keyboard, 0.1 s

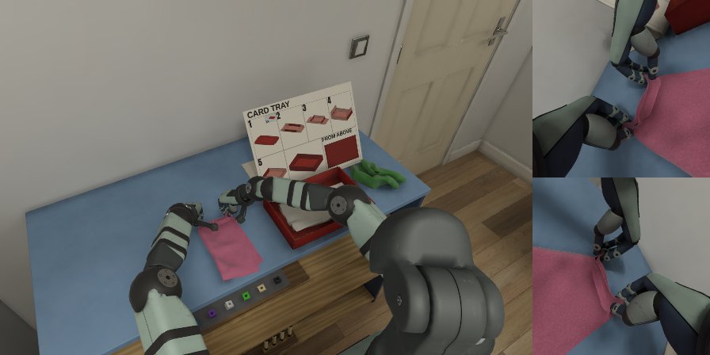R -118 887 719, -5 100 3, -84 -6 54, 0, tips 14 38 102, 16 49 105, 3 46 104, -11 43 102. L -210 885 677, 0 100 6, 2 6 -100, 0, tips 13 -34 103, 20 -44 105, 3 -44 105, -11 -39 102. Base. Camera 911, 0 71 71, 100 0 0

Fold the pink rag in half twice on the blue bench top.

L> thumb 0 6 2 index 0 -5 2 middle 0 -5 1 ring 0 -4 0
